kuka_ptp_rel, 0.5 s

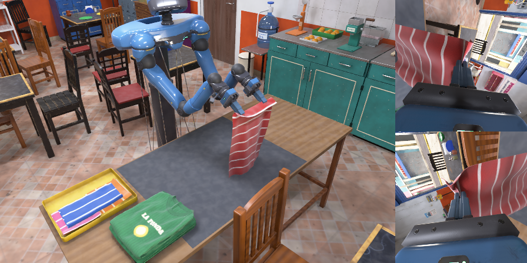R joints -13 44 101 -11 -88 -82, 747 -106 1223, 85 0 -53, -53 0 -85, 2. L joints -17 44 99 -14 -87 -80, 747 71 1222, 85 0 -53, 53 0 85, 2. Torso joints 677. Base. Camera 1590 -1090 1981, -64 53 -56, 66 75 -3

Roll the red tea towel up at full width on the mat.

R: PTP_REL {A1 0.00, A2 -0.01, A3 0.05, A4 0.00, A5 -0.03, A6 -0.01}
R: GRIP(1.0)
L: GRIP(0.0)
